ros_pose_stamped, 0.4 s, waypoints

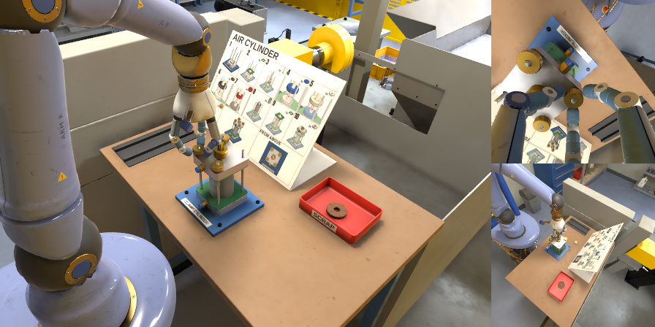R 402 100 163, 0 0 -100, -15 99 0, 29, tips 0 -22 146, 20 12 147, -20 11 146. Base. Camera 1 -407 646, 57 52 -64, 69 -72 3
pose: {position: {x: 0.4025, y: 0.0995, z: 0.1626}, orientation: {x: -0.077, y: 0.997, z: -0.001, w: 0.002}}
gripper: {position: 0.0291}
thumb: {thumb_x: 0.0000, thumb_y: -0.0222, thumb_z: 0.1465}
index: {index_x: 0.0198, index_y: 0.0115, index_z: 0.1465}
middle: {middle_x: -0.0197, middle_y: 0.0111, middle_z: 0.1464}
base: {forward: 0.0000, left: 0.0000, turn_left: 0.000}

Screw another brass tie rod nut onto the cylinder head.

pose: {position: {x: 0.4024, y: 0.0996, z: 0.1626}, orientation: {x: -0.076, y: 0.997, z: -0.001, w: 0.002}}
gripper: {position: 0.0057}
thumb: {thumb_x: 0.0000, thumb_y: -0.0007, thumb_z: 0.1355}
index: {index_x: -0.0068, index_y: -0.0043, index_z: 0.1305}
middle: {middle_x: 0.0068, middle_y: -0.0037, middle_z: 0.1304}
